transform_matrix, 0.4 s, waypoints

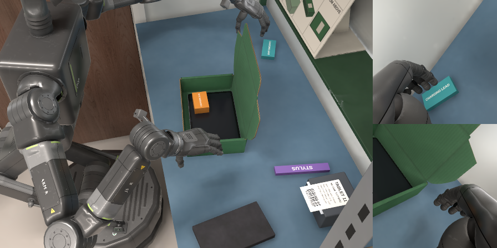R 448 -249 151, 12 8 -99, 84 52 14, 88, tips 15 -5 124, 21 99 126, 4 99 125, -13 99 122, -28 98 106. L 638 323 116, 1 0 -100, -98 18 -1, 72, tips 15 -3 125, 21 -90 126, 4 -90 125, -12 -91 122, -28 -92 108. Base. Camera 475 -845 1036, -5 62 -78, 100 3 -4
right matrix: -0.530 0.839 0.120 0.448 0.848 0.525 0.077 -0.249 0.001 0.142 -0.990 0.151; gripper: 0.088; thumb: 0.015 -0.005 0.124; index: 0.021 0.099 0.126; middle: 0.004 0.099 0.125; ring: -0.013 0.099 0.122; little: -0.028 0.098 0.106
left matrix: -0.183 -0.983 0.010 0.638 -0.983 0.183 -0.004 0.323 0.003 -0.010 -1.000 0.116; gripper: 0.072; thumb: 0.015 -0.003 0.125; index: 0.021 -0.090 0.126; middle: 0.004 -0.090 0.125; ring: -0.012 -0.091 0.122; little: -0.028 -0.092 0.108
base: 0.000 0.000 0.000

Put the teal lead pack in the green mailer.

right matrix: -0.530 0.840 0.119 0.449 0.848 0.524 0.077 -0.249 0.003 0.142 -0.990 0.151; gripper: 0.089; ring: -0.013 0.098 0.122; little: -0.028 0.099 0.106
left matrix: -0.179 -0.984 0.016 0.714 -0.984 0.179 -0.004 0.340 0.001 -0.016 -1.000 0.043; thumb: 0.015 -0.004 0.125; index: 0.021 -0.089 0.126
